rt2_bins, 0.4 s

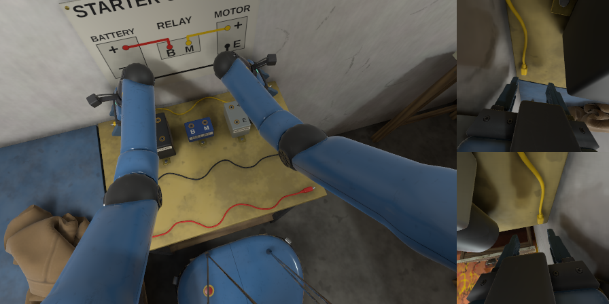R 647 -258 52, 7 -68 -73, 100 6 4, 59. L 654 245 51, 8 54 -84, -100 6 -5, 59. Base. Camera 174 52 767, 36 -14 -92, -31 -95 2

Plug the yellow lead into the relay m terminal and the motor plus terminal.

0 130 128 113 128 130 124 95 131 128 112 124 128 130 95 128 128 128
